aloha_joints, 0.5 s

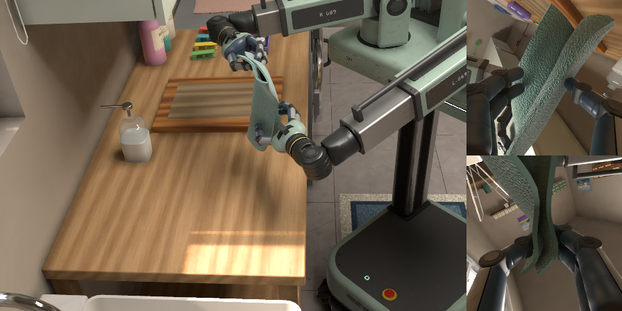R joints 32 85 45 93 -106 -166, 515 -191 318, 28 96 7, -92 24 31, 2, tips 0 -13 146, 12 7 148, -12 6 147. L joints -10 75 131 81 -95 -169, 510 -156 166, -29 -95 -13, 87 -20 -45, 50, tips 0 34 146, 12 -33 146, -12 -33 147. Torso joints 710. Camera 1302 800 1051, -45 -64 -62, -77 63 -9
[-0.166, 1.308, 0.131, 1.418, -1.660, -2.958, 0.40, 0.000, 0.034, 0.146, 0.012, -0.033, 0.146, -0.012, -0.033, 0.147, 0.565, 1.488, 0.045, 1.621, -1.857, -2.893, 0.01, 0.000, -0.013, 0.146, 0.012, 0.007, 0.148, -0.012, 0.006, 0.147, 0.710]

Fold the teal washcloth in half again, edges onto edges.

[-0.174, 1.260, 0.140, 1.439, -1.649, -2.951, 0.40, 0.000, 0.035, 0.146, 0.012, -0.033, 0.147, -0.012, -0.033, 0.147, 0.549, 1.533, 0.039, 1.655, -1.838, -2.890, 0.00, 0.000, -0.001, 0.142, 0.012, -0.003, 0.144, -0.012, -0.002, 0.144, 0.710]
